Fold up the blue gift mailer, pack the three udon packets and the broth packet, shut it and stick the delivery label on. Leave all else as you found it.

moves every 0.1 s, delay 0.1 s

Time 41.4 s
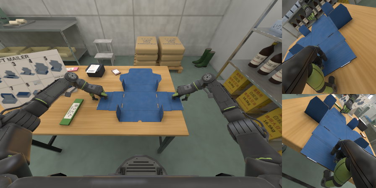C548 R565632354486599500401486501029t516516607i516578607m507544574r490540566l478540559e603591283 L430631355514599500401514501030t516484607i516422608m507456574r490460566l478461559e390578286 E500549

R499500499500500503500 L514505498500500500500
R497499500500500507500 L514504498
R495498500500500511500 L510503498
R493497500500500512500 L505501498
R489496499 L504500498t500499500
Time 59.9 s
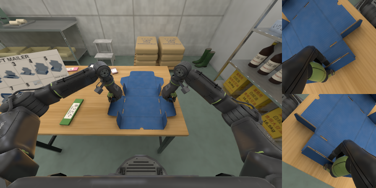C548 R548615341546589500411546501000t515537624i517548623m507546564r490543556l478542551e598582295 L454615342453588501412453501000t515462625i517451624m506454564r490457556l478458551e399568298 E500549

R479473500500500502500e492480515 L521474499499500498500
R471478500500500498500t507543474i507470479e486475521 L528479499499500502500
R466483500500500497500e480478522 L533483499500500504500
R465489500499499498500e479481519 L535489499500500503500
R467496500499499499500e478486516 L534496499
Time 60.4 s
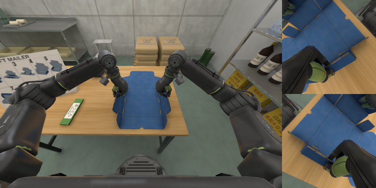C548 R535603341547588500412547501000t516536624i517547623m507546563r490543556l478542551e594572302 L466603342452588501412452500000t515463625i517452624m506453564r490457556l478458551e405563304 E500549

R475500499 L525501499t506455473i507532478m500501499
R487502499 L513503499
R504503499500500502500 L496504499
R521502499500500503500 L478503499500500497500
R534504499500500511500i507471480 L466505499499500489500e462506478
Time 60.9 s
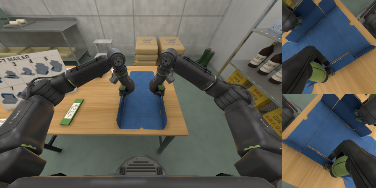C548 R530602341547588500412547500000t516537624i517548623m507546563r490543556l478542551e588568307 L472602342452588501412452500000t515463625i517452624m506453564r490457556l478458551e413562308 E500549

R540507499500500524500 L461508499498501476500
R540510499500500532500 L461511499499501468500
R537514499500500533500e539525452 L464514499499500467500
R527513500500500525500t503524490i503484492 L473513500500500474500t503475490i504518491
R514508500500501513500t500499500i500499500m500501500 L486508500500500486500t500501500i500501500m500499500
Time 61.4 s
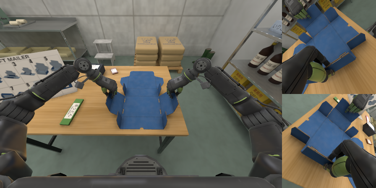C548 R548607341504600500400504500000t516537624i517548624m507546563r490543556l478542551e610577287 L454608342495600500400495501000t515463625i517452624m506454564r490457556l478458551e389569290 E500549

R507494500501500507500t500498500i500502500m500501500 L493494500500500493500t500502500i500498500m500499500
R507478499500500506500t500496500i499504500m500501500 L494477500500500494500t500504500i500497500m500499500
R508464499500500505500t500492499i498511500m500498503r500499502l500499501 L492464499500500495500t500509499i499488499m500502503r500501502l500501501
R506456498t500484499i498523500m500499504r500497503l500500503 L494456498t500517499i498476499m500503506r500500504l501503503
R488464496501500499500t500491500i499516501m500497505r500498506l500499504 L501464506501500499500t500508500i498486501m500503505r500502506l501502505
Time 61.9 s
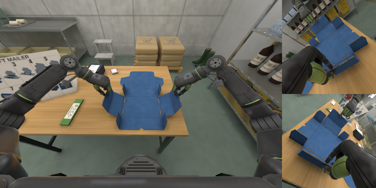C548 R552598341492600500400492500006t515530624i516556624m507546565r490542557l478541552e614577282 L450598342508600500400508501007t515470625i517444624m506454566r490457557l478459551e385569284 E500549

R460481493503500495500t500488500i500517501m500499503r500499504l501497504 L512482519502500500500t500506500i499489501m500500502r500501503
R439496492504500493500t500494501i500508501m500499506r500500503l501498505 L519496530503500500500i500496501m500500502r500503504l500500502
R433500491505500492500t500489500i500512500r500500502 L521500533505500500500m500500502r500502503l500500502e523497525
R435505492504501493500m499500504r500500502 L521500531505500500500t500502500m500500502r500501503
R438514493503501496500t500485500i500515500r500500502l500500502 L521499530505500500500m500501504r500500502l500500502
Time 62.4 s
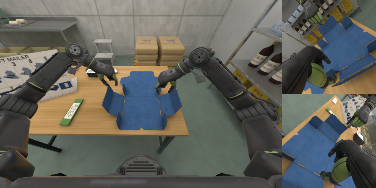C548 R527591337503600507400503500034t515513624i515580625m507544573r490540563l479539558e604574293 L458591355509599505400509502023t515479624i515427625m506456571r490460564l478461556e393566293 E500549

R445527496502500498500t500493500i500507500r500500502 L522501530505499500500i500499500
R454541498t500484500i500515500r500500502e471517509 L522505530506499500500m500500502r500500502l500500502
R470547499t500493500i500506500 L517511524505500500500
R487548499t500486498i500514498 L511518514
R498536499 L505518506l501500501
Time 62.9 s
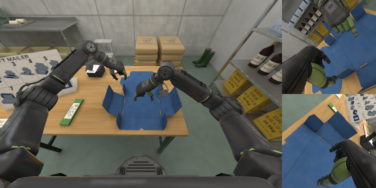C548 R503610336506599508400506501059t515496625i515597625m506544574r490540566l478539560e588581301 L468595370509599513400509502024t515480624i515426625m506456574r490460566l478461559e406565303 E500549

R501517499
R501503499
Rt500499500
hold
hold
hold
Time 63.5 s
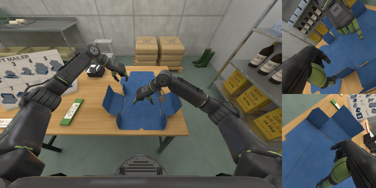C548 R502617336505599509400505501072t515488623i515606624m506544574r490540566l479539560e588586299 L469599372509599513400509502024t515480624i515426625m506456574r490460567l479461560e408567304 E500549

hold
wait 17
R500513497 L499516497t500497500i500503500r500500499
R499525496 L498531496t501490498i501510498m500500499r500499498l500500498
R499524497 L498534497t500495500i500505500m500500501r500499500l500500499
R500516498 L500526499t500491500i500509500l500500501
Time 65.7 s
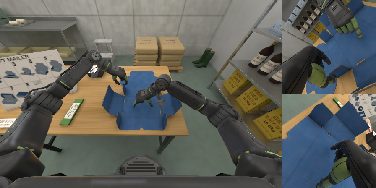C548 R502623335505600508400505501072t515488623i515606624m506544574r490540566l479539560e588588297 L468607371509599513400509502016t516475624i516432625m506456573r490460565l479461559e408571303 E500549

R501514499 L501516499t500497500i500504500m500500501r500500501l500500501
R501513499 L501507499t501486496i502514496m500500498r500500498l500500499
R501509499i500499500 Lt499498500i500503500m499500500r500501500l501500500
L500500499t499500501l500500501
Ri501498501 L499500500t499503502i499497502m500500501r500500501l500500501
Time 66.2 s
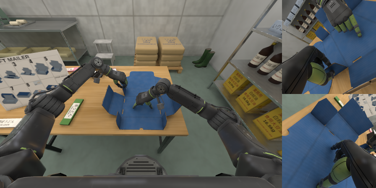C548 R502628336502600509400502500073t515488623i515607623m506544574r490540566l479539560e588591296 L468614371509599514400508502002t516466623i516441624m506456574r490460566l479461559e408575302 E500549

Lt500499501i500502501
R501508499499501496500 Lt500496500i500504500
Ri501498501 Lt500495500i500505500
Lt500495500i500505500
Ri501497501 Lt500496500i501505500
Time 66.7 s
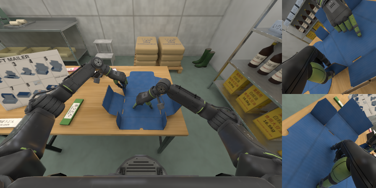C548 R502628336502600509400502501073t515487623i515607623m506544574r490540566l479539560e588591295 L468614371509599513400508502000t515464624i516444626m506456574r490460566l479461560e408575302 E500549

Lt500496500i501505500
hold
Lt502482493i503519492m500500498r500500498l500500498
Rt500501500i500496501 Lt504468483i507533481m500500497r500500497l501500497
Lt506459474i508539471m500500497r500500497
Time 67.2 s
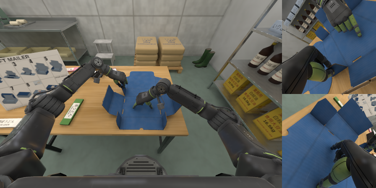C548 R502628336502600509400502501073t515487623i515607623m506544574r490540566l479539560e588591295 L468614371509599514400508502000t516460624i518448626m506456573r490460565l478461559e408575302 E500549

Lt506461475i508539472m500500497r500500497l501499497
Lt506460475i509540472m500500497r500500497
Lt506461476m500500497r500500497l500500498
Ri501494502 Lm500500497r500500497l500500498
Ri501492503 L498498501
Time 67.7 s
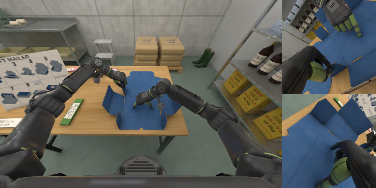C548 R502628336501600509400501501073t515488623i515607623m506544574r490540566l479539560e588591295 L468614371509599513400509502000t515458623i517447625m506456568r490460561l479460555e408575302 E500549

Ri501490503 Lm500500497r500499497l500499498
Rt501502500i501489503
Rt501504500i501488503 Lm500500497l500499498
Rt500500501i501488503 Lm500499498r499499499
Rt499498500i501487503
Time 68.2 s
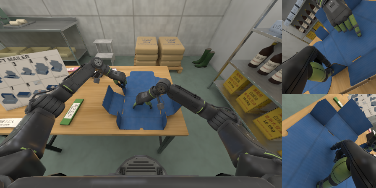C548 R501627336501600509400501501069t516491623i515605624m506544574r490540566l479539560e588591295 L468614371509599513400509502000t515458623i517447626m506456564r490459557l478459552e408575302 E500549

Ri501486503
R503508499 Lm500500499r500499499l500499499
L500498500
R504510499 L501497496
R504511499 L502496492501500500500e492497496
L502495489
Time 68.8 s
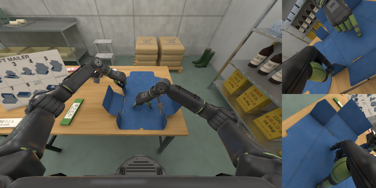C548 R501627336501600509400501501071t515488623i515604624m506544574r490540566l479539560e588591295 L468614371509599513400509502000t515458623i517447625m506455563r490458556l478458551e408575302 E500549

L503494486501500501500
L504495483
L504496481
Ri501487503 L503498479500501499500
L502500477500501499500
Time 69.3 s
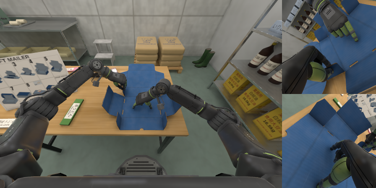C548 R501628336500600509400500500071t515488623i516604624m506544574r490540566l479539560e588592295 L469613364508598516400508502000t514458623i516447626m506455563r490458556l478458551e402575298 E500549

L502503476500501500500t508463478i510542471r500499500
Ri499487503 L502507476
Rt501500500 L502511476499501500500
L501514477499500500500
Rt501500499 L501517480
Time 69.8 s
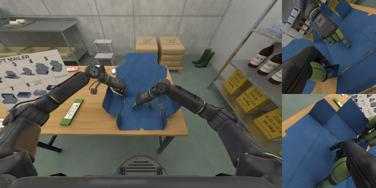C548 R501628336500600509400500500071t515488623i516604624m506544574r490540566l479539560e588592295 L469614354509598519400509502000t514457623i516446626m506455563r490457556l478458551e396578292 E500549

Ri499487503 L501520483499501500500
Rt500501500 L501522486
Rt500500501 L500521490498501501500
L500510498
L499498505
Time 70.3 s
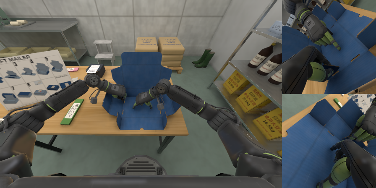C548 R501628336501600509400501500071t515488623i515604624m506544574r490540566l479539560e588592296 L470620348509597522400509503000t514458623i516447626m506454560r490457556l478458551e392581287 E500549

L499491512495500500500t508462476
Rt500499500 L498486516
L497487519497500500500
L497489520e510492514
Rt499499500 L498492519e509492513
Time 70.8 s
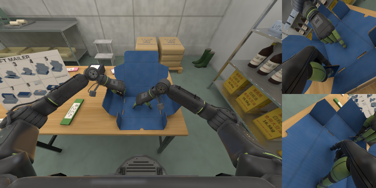C548 R501628336501600509400501500071t516488623i515604624m506544574r490540566l479539560e588592296 L468615354509598517400509502000t514457623i516447626m506455562r490457556l478458551e395578292 E500549

R504510501 L498494516499500501500t505471485i507534481
R504505501 L499497510t501489496i502512495
R504501501 L500496505501500500500t500501500i500499500
R504500500 L500485501t500502500i499496500
R503497499t500510502i500486503 L501470498t501499499i500499500
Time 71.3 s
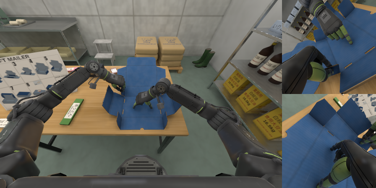C548 R501627336502600508400502501071t515487623i515602625m506544574r490540566l479539560e588591296 L467612360509598515400509502000t514460624i517446626m506455562r490457556l478458551e399575296 E500549

R503474498i500493501 L508458495t500501500i500499500
R502447498t500514501i500492500 L517458494499500501500t500506500i499494500m500500502r500501501l500501501
R506433495500500500500t500512500i500495499 L531476492493500504500t500519501i499482500r500500503
R514438488499500501500t500510500i500493499 L543497490486500507500t501507501i499492500m500501507r500501504l501502505
R532454478496500503500t500511500i500492500 L550510489484500508500t501514500i500488499m500501504r500502507l501501503e544493527
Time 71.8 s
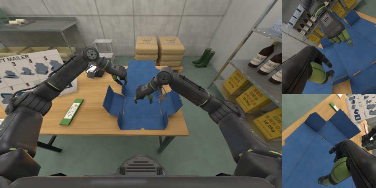C548 R503609335505600508400505501049t515503625i515589626m506544574r490540566l479539560e588583300 L474595358507599512400507502005t514467624i516438626m506455564r490458557l478459551e403568301 E500549

R546470468493500506500t500505500i500497500l500500499 L549516489486500507500t501505500i500498499m500501507l501501506e543496522
R554480461491500508500t501520498i502482498m501500498r500501498l500500498 L543525490489500506500t500517500i500486500m500500505r500501504l500501504
R553487460491500507500t500506500i500496500m500500501r499500500l501500500 L533534491492500504500t500505500i500496500m500500505r500500502l500501504
R541502469493500505500t500502500i500495500r500500501 L518538494496500502500t500514500i500487500r500500502
R527516478495499503500t500499500i500498500m500500501r500500501l500500501 L505535498t500522500i500479500
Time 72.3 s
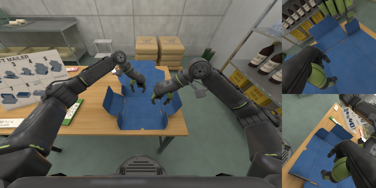C548 R525593318494600497400494501023t515521624i516573625m506544573r490541565l479539559e609578286 L497607352495599487400495502030t515484624i515422626m506457573r490460565l478461558e423569310 E500549

R513515488t501507499i501489498m500500498r500500498l500500499 L498521500t500526499i500476499
R504505496499500500500t500503500i500496500m500499500r499500500l500500499 Lt500519498i500482498
Rt499499500i499503500m500500501r500500501l501500500 L499499499
Ri499506501l500500501 Li500496499
hold
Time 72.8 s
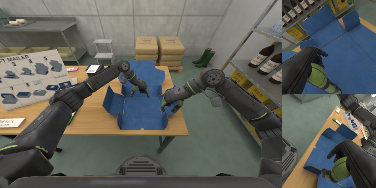C548 R533597312491599493400491501020t515521624i516570625m506543574r490540565l479539559e617579276 L498617352494599486400494502070t515511623i515395624m506456574r490460566l478461559e425574309 E500549

hold
R499500499
R498500499
hold
hold
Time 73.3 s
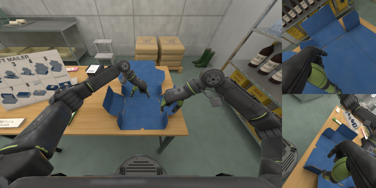C548 R533598312491599493400491501025t515519624i515574626m506544574r490540566l478539560e616579276 L498617352494599486400494502072t515512623i515394624m506457574r490460566l478461559e425574309 E500549

hold
R502515501500499500500t500503500i500497499 L500513499500499500500
R505531502500498500500t501510499i501490498m500500498r500500498l501500498 L501525500500498500500
R504535501500498500500t501505500i500495500m500499500r499500500l501500500 L501525499
R501527500t500508501i500493501r499500500 L500516499500499500500
R499516499t500505501i500495501m500500501r500500501l500500501 L499513499
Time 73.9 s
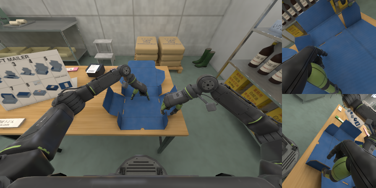C548 R534608313491599492400491499014t515526624i516567624m506544573r490540565l479539559e617582273 L499625352494599486400494500072t515512623i515394624m506456574r490460566l478461559e426578308 E500549

R499507499t501513497i502488497m500501498r500500499l500500499 L499511500
R499502499t500504500i500496500m500501500r501500500l500500501 L499508499
Rt500508498i500493498l500500499 L499508499
Rt502519493i503481492m500500498r500500498l500501498 Li499501500
Rt500501501i500498501m500500501r499500500l501500500
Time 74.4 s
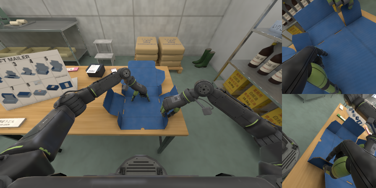C548 R534613314491599493400491499001t516535624i516559625m506544574r490540566l479539560e617584272 L499628353497599486400496500072t515512623i516394624m506456574r490460566l478461559e427580308 E500549

Rt499497501i498504501m500500501l500500501
Rt501513495i501488495m500500499r500500499l501500500
Rt504533483i506469482m500500497r500500497l500500497
Rt505537478i507465478 Li498502501
Rm500500497r500500497
